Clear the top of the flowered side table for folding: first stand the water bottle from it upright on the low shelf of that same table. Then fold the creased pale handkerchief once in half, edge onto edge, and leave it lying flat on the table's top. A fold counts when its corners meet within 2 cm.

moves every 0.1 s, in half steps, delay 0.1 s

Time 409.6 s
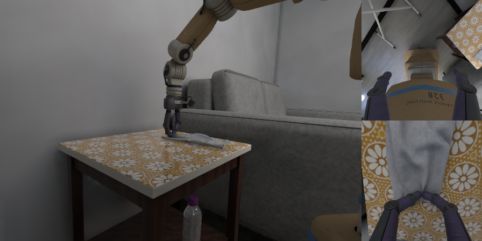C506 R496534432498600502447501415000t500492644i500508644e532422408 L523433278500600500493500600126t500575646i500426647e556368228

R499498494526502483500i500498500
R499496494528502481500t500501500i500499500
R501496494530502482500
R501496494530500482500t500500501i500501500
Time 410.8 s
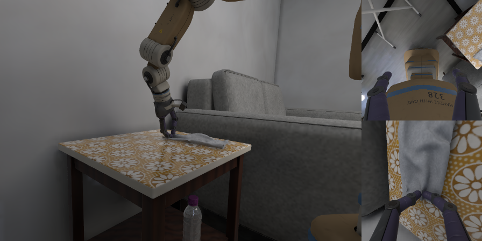C506 R495533431522588542452547426001t500491646i500509646e511426386 L523433278500600500493500600126t500575646i500426647e557368228

R502480500486500507500t500492501i500508501
R502476498479500514500t500485500i500514500e540470551
R501476496476498515500t500484500i500515500
R500480492472498517500
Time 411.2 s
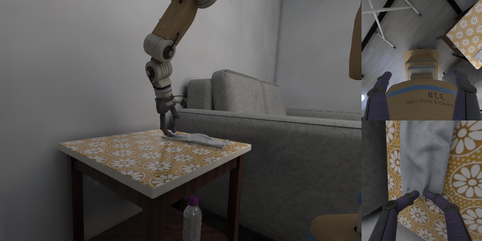C506 R495530431517593534450538422016t500484647i500516647e516421392 L523433278501600500493500600126t500575646i500426647e557368228

R497484487472500519500
R495488485472500519500
R495490485474498517500
R497492487477498514500
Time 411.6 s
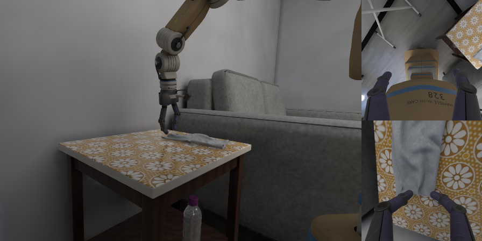C506 R494528428503599512447512416036t500473646i500526646e529416404 L523433278501600500493500600126t500575646i500426647e556368228

R496492489481500510500
R499494494491500506500
R501496496497500504500
R502496498
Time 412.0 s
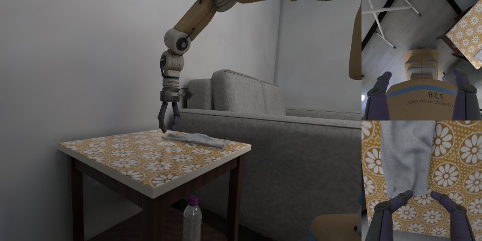C506 R493527426497600502447500415037t500473646i500526646e533416407 L523433278501600500493500600126t500575646i500426647e556368228

hold
hold
hold
R499504496t500496500i500504500
R497514493
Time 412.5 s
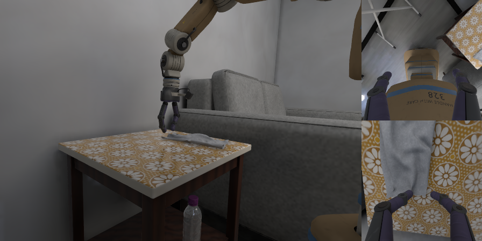C506 R493528426497600502447500415038t500472646i500527646e533416407 L523433278500600500493500600126t500575646i500426647e556368228

R499518496i500503500
R504516503500500500500
R507514506
R507514506
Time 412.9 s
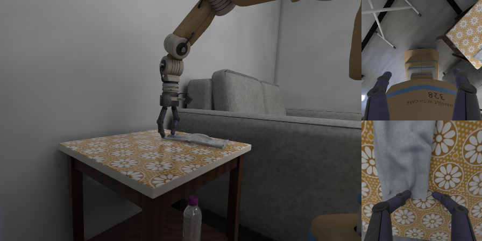C506 R493532426497600502447500415044t500469646i500530646e531420407 L523433278500600500493500600126t500575646i500426647e556368228

hold
hold
R502496498
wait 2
R504478503t500505500i500496500
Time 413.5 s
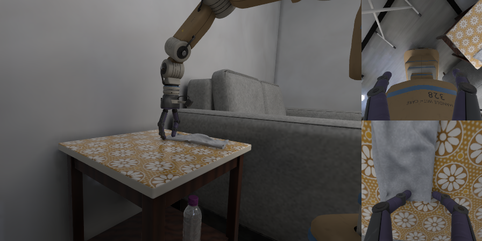C506 R493533427497600502447500415044t500470646i500530646e531421407 L523433278500600500493500600126t500575646i500426647e556368228

R508462510i500495500
R519466526t500505500
R530482543t500503499i500497499
R534492552t500508498i500489498
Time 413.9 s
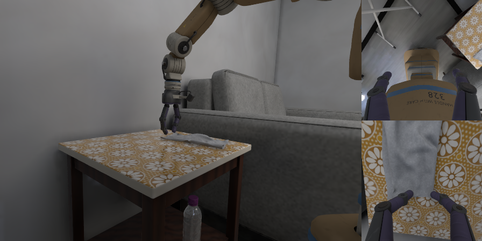C506 R495529430497600502447500415035t500474646i500526646e534418409 L523433278501600500493500600126t500575646i500426647e556368228

R534492552t500503499i500497499
R532492543502498500500t500505499i500493499
R524494534t500496501i500504501
R514496519
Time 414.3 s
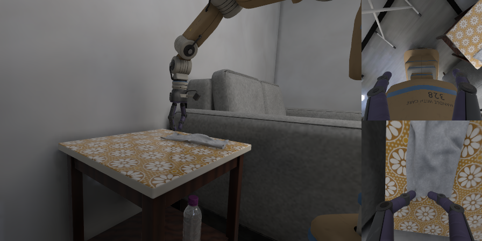C506 R501528440497600502448500415023t500480645i500520645e539419412 L523433278501600500493500600126t500575646i500426647e556368228

hold
hold
hold
R500496498500490500500
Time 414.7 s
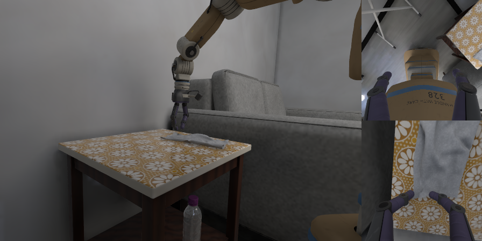C506 R503528443497600502448500415031t500476646i500523646e540419412 L523433278500600500493500600126t500575646i500426647e556368228

R498498502500480500500
R495498503500472500500
R495500503500468500500
R495500503502466500500
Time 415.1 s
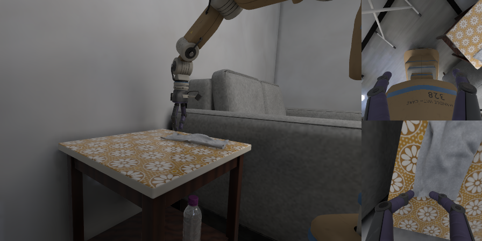C506 R502528444497600501465500406031t500476646i500523646e538420411 L523433278500600500493500600126t500575646i500426647e556368228

R495500503502466500500
R493500503500466500500
R493500503500468500500
R496504501500470500500
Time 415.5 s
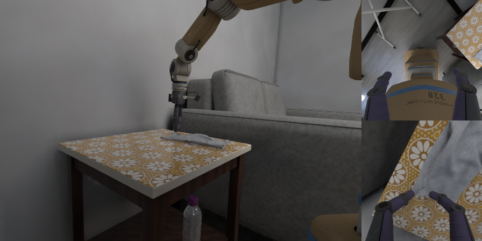C506 R500529444497600501486500401031t500476646i500523646e536421410 L523433278500600500493500600126t500575646i500426647e556368228

R496508501502472500500
R498512502502482500500
R500514500
R502510498
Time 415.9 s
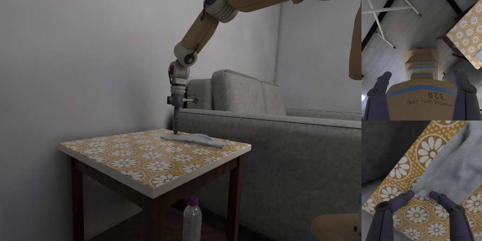C506 R499533445497600501502501400031t500476646i500523646e533425409 L523433278500600500493500600126t500575646i500426647e556368228

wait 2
Ri500501501
hold
Rt500504500i500497501
R503496496i500496500
R501496494t500504500i500495500
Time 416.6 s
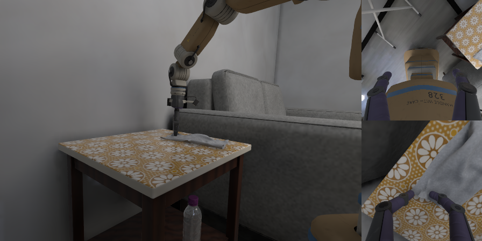C506 R499533445497600501502501400030t500477646i500523646e533425409 L523433278500600500493500600126t500575646i500426647e556368228

R502496492t500504500i500495500
R502496492t500504500i500495500
Rt500504500i500495500
R501496494t500504500i500495500
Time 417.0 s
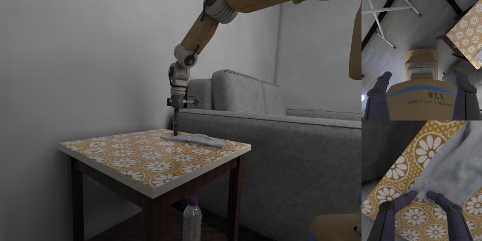C506 R499533444497600501502501400017t500483646i500517646e533425409 L523433278500600500493500600126t500575646i500426647e556368228

R502496492t500504500i500495500
R502494492t500504500i500496500
R504494493t500504500i500496500
R504496493t500504500i500495500
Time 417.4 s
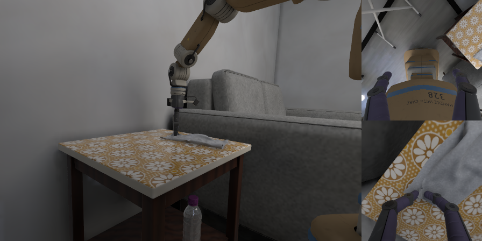C506 R499533443497600501502501400007t500488646i500511646e533424409 L523433278500600500493500600126t500575646i500426647e556368228

R502496492t500504500
R502496492t500504500i500495500
Rt500504500i500495500
Rt500505500i500495500
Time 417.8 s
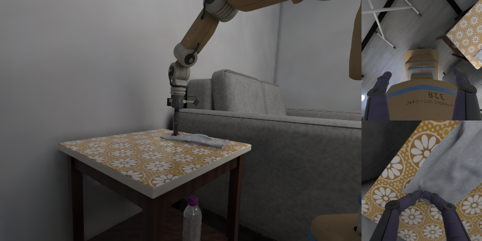C506 R499533442497600501502501400000t500492646i500507647e533423409 L523433278500600500493500600126t500575646i500426647e556368228

R502496498t500506499i500494499
Rt500505498i500494498
Rt500511495i500484493
Rt500517491i500476487
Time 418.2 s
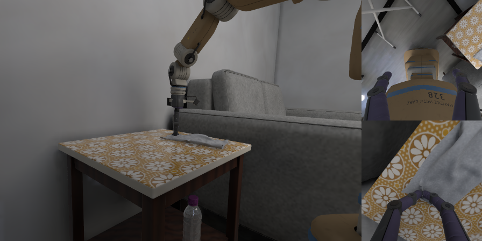C506 R499533442497600501502501400000t500492647i500507648e533423409 L523433278500600500493500600126t500575646i500426647e556368228

Rt500518490i500474485
R504498499500500500500t500518491
hold
hold
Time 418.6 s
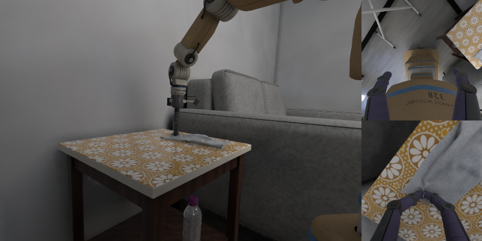C506 R499533441497600501502501400000t500494646i500508648e533423409 L523433278500600500493500600126t500575646i500426647e556368228

hold
hold
hold
hold
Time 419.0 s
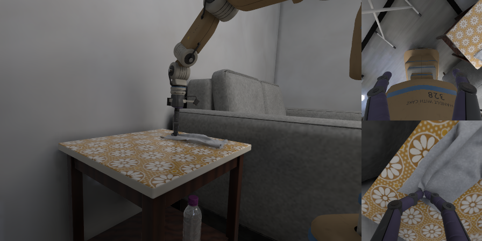C506 R499533441497600501502501400000t500495646i500509648e533423409 L523433278500600500493500600126t500575646i500426647e556368228

hold
hold
hold
hold
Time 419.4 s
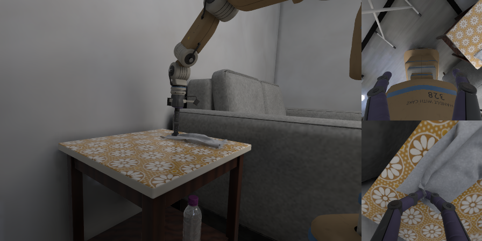C506 R499533441497600501502501400000t500495646i500509648e533423409 L523433278500600500493500600126t500575646i500426647e556368228

hold
R502498500
hold
hold
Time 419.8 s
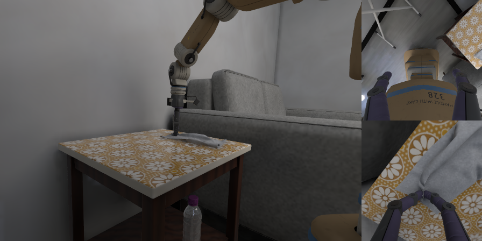C506 R499533442497600501502501400000t500495646i500509648e533423409 L523433278500600500493500600126t500575646i500426647e556368228

hold
hold
Rt500515492
hold
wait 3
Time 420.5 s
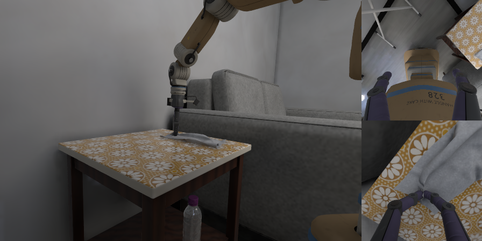C506 R499533442497600501502501400000t500495646i500509648e533423409 L523433278500600500493500600126t500575646i500426647e556368228

hold
hold
hold
hold
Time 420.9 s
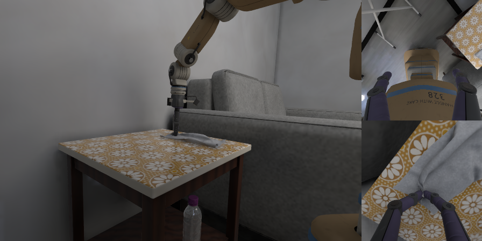C506 R499533442497600501502501400000t500495646i500509648e533423409 L523433278500600500493500600126t500575646i500426647e556368228

hold
hold
hold
hold
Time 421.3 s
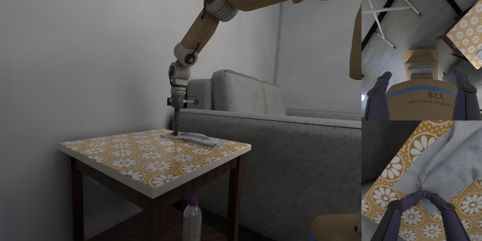C506 R499533442497600501502501400000t500495646i500509648e533423409 L523433278500600500493500600126t500575646i500426647e556368228

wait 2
R499480496
R496462491
R492452488
R494458489
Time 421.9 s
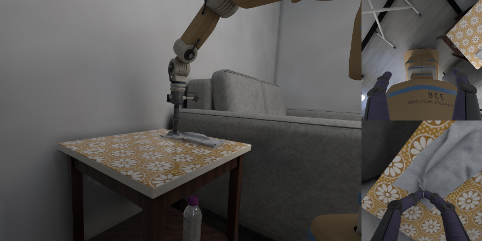C506 R498528440497600501502501400000t500495646i500509648e534418409 L523433278501600500493500600126t500575646i500426647e556368228

R497472493
hold
hold
hold
hold
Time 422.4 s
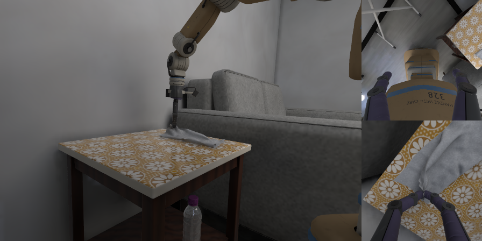C506 R498525440497600501502501400000t500495646i500509648e534416408 L523433278500600500493500600126t500575646i500426647e556368228

R498476491
R493458486
R491452484
R493458486
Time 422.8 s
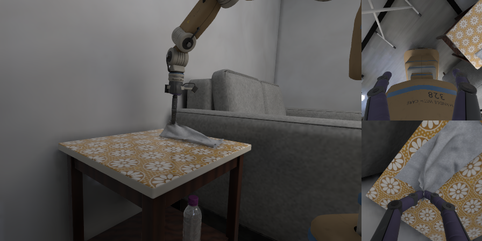C506 R496520438497600501502501400000t500495646i500509648e535413408 L523433278500600500493500600126t500575646i500426647e556368228

R496474491
hold
hold
hold
hold
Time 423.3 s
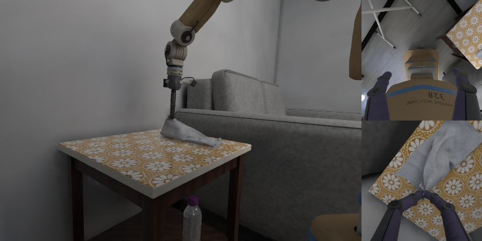C506 R495516437497600501502501400000t500495646i500509648e535409406 L523433278500600500493500600126t500575646i500426647e556368228

hold
R506486501
R509476506
R511470506
R511472504
hold
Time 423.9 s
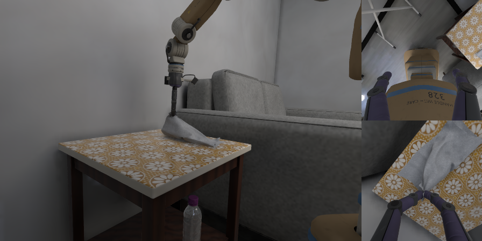C506 R497512438497600501502501400000t500495646i500509648e537407407 L523433278500600500493500600126t500575646i500426647e556368228

R504490501
hold
hold
hold
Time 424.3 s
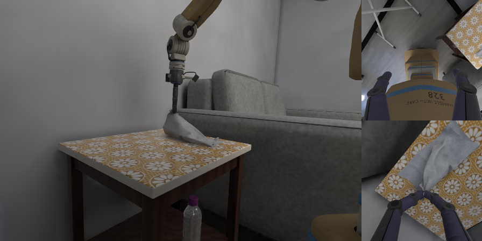C506 R497510439497600501502501400000t500495646i500509648e538405407 L523433278500600500493500600126t500575646i500426647e556368228

R500490502
R499484506
R498482508
R499484506
hold
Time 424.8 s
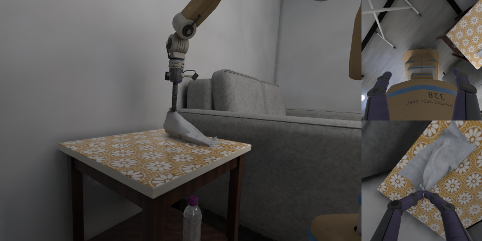C506 R497508440497600501502501400000t500495646i500509648e538405406 L523433278500600500493500600126t500575646i500426647e556368228

hold
R502496498
hold
R501496496
R494498489
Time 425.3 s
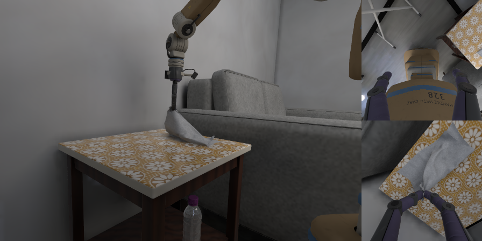C506 R496507441497600501502501400000t500495646i500509648e538405406 L523433278500600500493500600126t500575646i500426647e556368228

R487500483
R482502480
R482504480
R482508480
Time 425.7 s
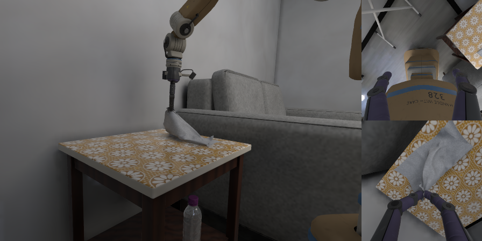C506 R494508438497600501502501400000t500495646i500509648e536405405 L523433278500600500493500600126t500575646i500426647e556368228

R484510480
R483512482
R487510485
R494504491
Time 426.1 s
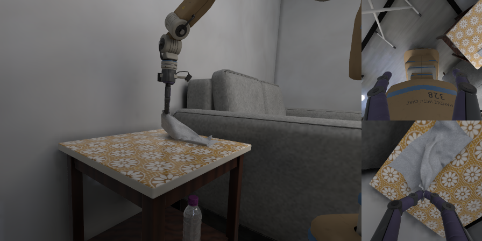C506 R489512434497600501502501400000t500495646i500509648e532408403 L523433278500600500493500600126t500575646i500426647e556368228

hold
R500496498
hold
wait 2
R513494507
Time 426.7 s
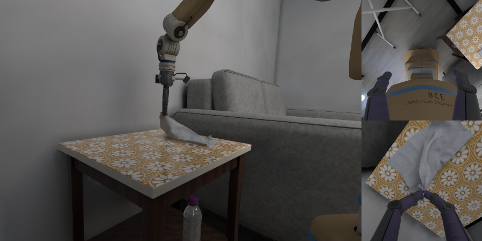C506 R488512433497600501502501400000t500495646i500509648e531408403 L523433278500600500493500600126t500575646i500426647e556368228

R523492517
R528492522
R530494525
R528496524
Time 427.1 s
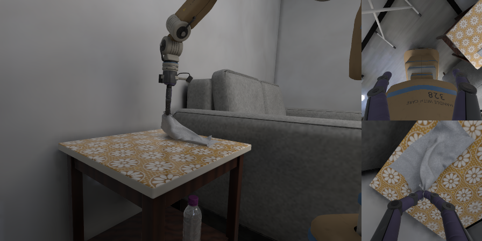C506 R492512436497600501502501400000t500495646i500509648e534408405 L523433278500600500493500600126t500575646i500426647e556368228

R526500524
R524502523
R522502523
R514500513
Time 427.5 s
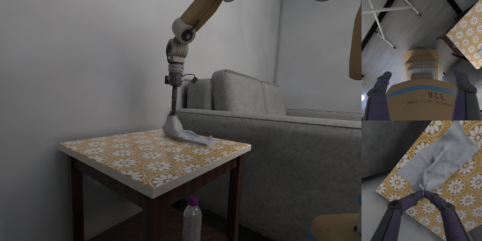C506 R497512442497600501502501400000t500495646i500509648e537409407 L523433278500600500493500600126t500575646i500426647e556368228

hold
hold
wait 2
R507504508
R508512518
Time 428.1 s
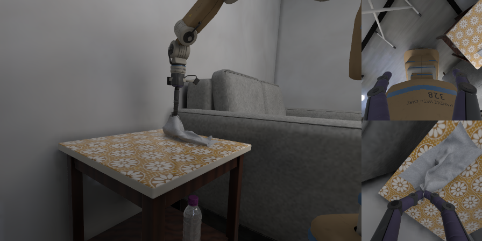C506 R499513444497600501502501400000t500495646i500509648e538409408 L523433278500600500493500600126t500575646i500426647e556368228

R512516523
R510516522
R510516520
R510514520
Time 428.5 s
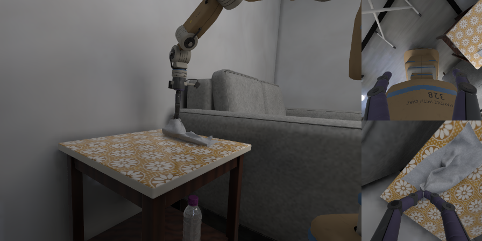C506 R500517449497600501502501400000t500495646i500509648e537415410 L523433278500600500493500600126t500575646i500426647e556368228

R508508512
hold
hold
hold
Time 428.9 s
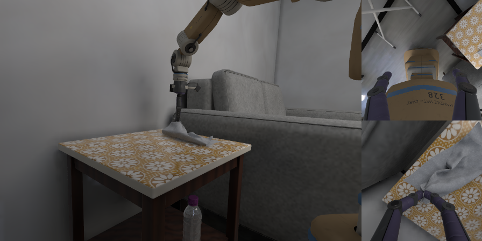C506 R501519451497600501502501400000t500495646i500509648e537417411 L523433278500600500493500600126t500575646i500426647e556368228

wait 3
R503504505
R504512511
R505518513
R505518513
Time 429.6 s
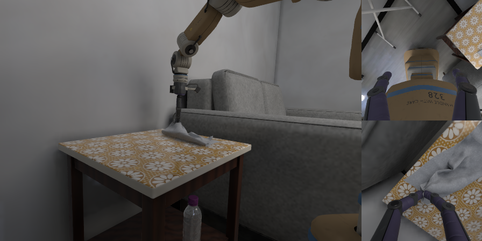C506 R501522453497600501502501400000t500495646i500509648e537421411 L523433278500600500493500600126t500575646i500426647e556368228

R505516515
R505512513
R505506507
R504500501
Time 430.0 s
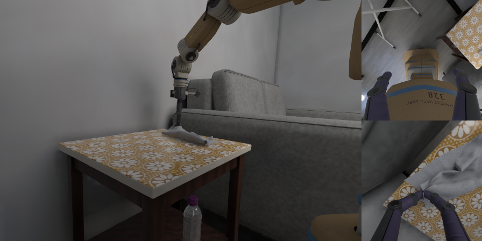C506 R502526456497600501502501400000t500495646i500509648e536426411 L523433278500600500493500600126t500575646i500426647e556368228

hold
hold
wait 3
R503494496
hold
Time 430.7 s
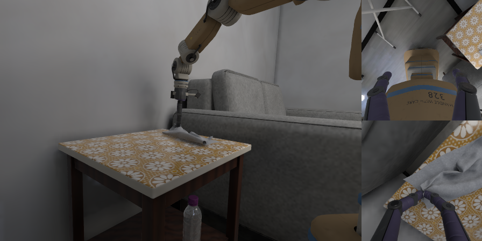C506 R502526456497600501502501400000t500495646i500509648e536426412 L523433278500600500493500600126t500575646i500426647e556368228

hold
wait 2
R509508506500512508500
R515522517501524516500
R517526526502530521500
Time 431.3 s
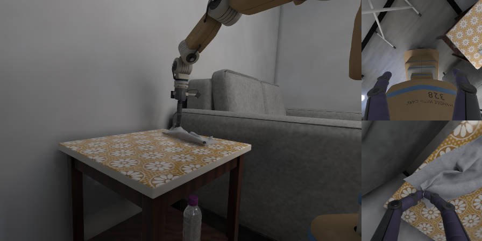C506 R502527456495600501499501400000t500495646i500509648e538426412 L523433278501600500493500600126t500575646i500426647e556368228

R517520528502526519500
R513510517502516511500
R505500505501506504500
hold
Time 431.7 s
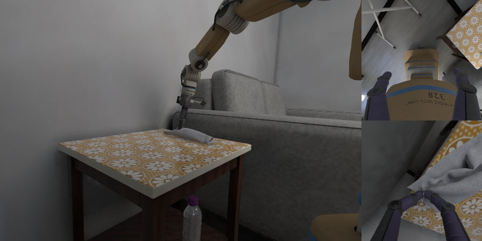C506 R505532462484599504481501402000t500496646i500509648e545430416 L523433278500600500493500600126t500575646i500426647e556368228

R503494496
hold
hold
R502482490500496498500
